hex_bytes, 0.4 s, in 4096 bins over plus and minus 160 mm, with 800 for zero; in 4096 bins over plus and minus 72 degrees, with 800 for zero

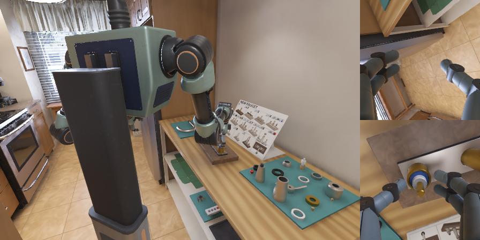R 230 542 941, -3 100 7, 2 -7 100, 40, tips 0 -29 146, 12 28 147, -12 28 146. L -313 466 1125, 17 72 68, -22 70 -68, 60, tips 0 39 145, 12 -38 147, -12 -38 146. Base. Camera 1498, -2 37 93, 100 5 0

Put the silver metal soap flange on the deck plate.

77B7CE57F8657D281CAF080080080080080080080080080080080080080080080085E800800800800800800800800800800800800
